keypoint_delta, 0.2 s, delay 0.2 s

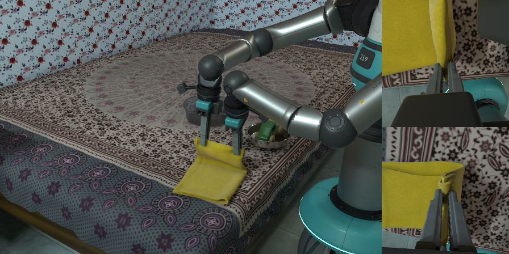R 41 588 1119, -6 100 2, 43 0 90, 8. L 135 590 1066, 8 96 26, 42 -27 87, 7. Camera 689, 0 44 90, 100 0 0

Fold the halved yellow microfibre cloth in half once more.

R481538456497499505494499497 L477540449503495511506495520
